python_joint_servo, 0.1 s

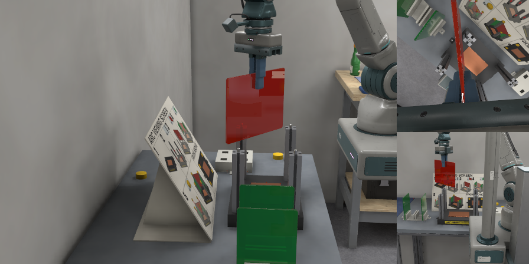R joints -28 28 23 76 -11 78 5, 462 380 367, 0 0 -100, 73 -69 0, 5. Torso joints 613. Base. Camera 495 1586 619, 9 -95 -30, -100 -9 -2
arm.servo_j([-0.495, 0.482, 0.399, 1.325, -0.186, 1.368, 0.079])
arm.gripper.move(0.005)
torso.move(0.613)
base.move(0.000, 0.000, 0.000)

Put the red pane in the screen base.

arm.servo_j([-0.442, 0.469, 0.422, 1.346, -0.193, 1.369, -0.089])
arm.gripper.move(0.000)
